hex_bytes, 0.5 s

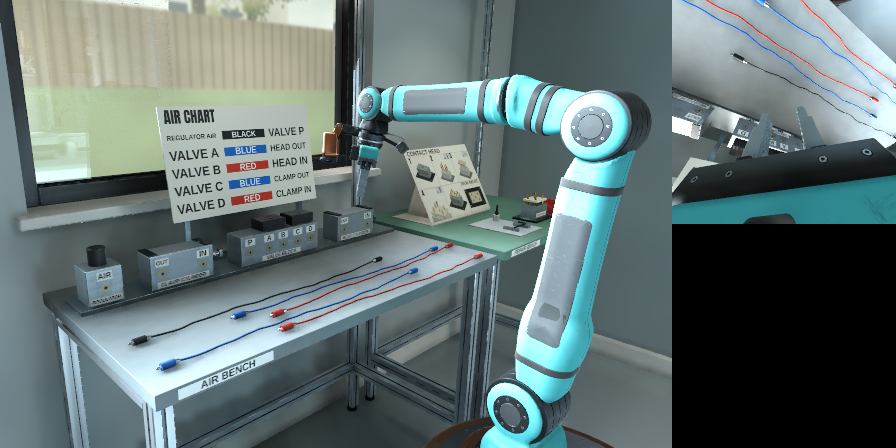R 67 253 1335, -17 98 1, -5 1 -100, 36. Camera 483, 0 25 97, 100 -1 0

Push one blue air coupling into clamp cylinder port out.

480C36A9074871550DACB
